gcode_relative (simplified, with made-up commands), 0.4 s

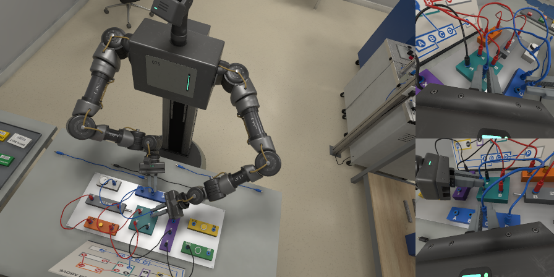R 505 50 903, 81 29 -51, 35 -94 0, 12. L 599 93 899, 43 -74 -51, -86 -50 0, 12. Base. Camera 885 224 1986, -56 0 -83, -24 96 16

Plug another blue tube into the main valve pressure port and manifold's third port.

T1 G91 G1 X0.0 Y-0.1 Z-11.2 A-0.1 B-0.2 C0.0 S0.5
T2 G91 G1 X0.6 Y0.0 Z-11.3 A-0.2 B-0.1 C0.3 S0.0
